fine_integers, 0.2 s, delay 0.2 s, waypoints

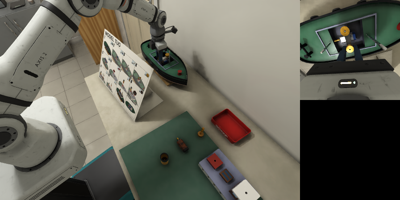R 720 164 105, 1 1 -100, -27 -96 -1, 23. Base. Camera 307 -386 675, 28 50 -82, 79 -60 -10
71952,16400,10546,-31054,4223,-94,2320,0,0,0

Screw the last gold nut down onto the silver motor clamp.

71793,16520,10346,-31057,4237,-124,1343,10,-2,1
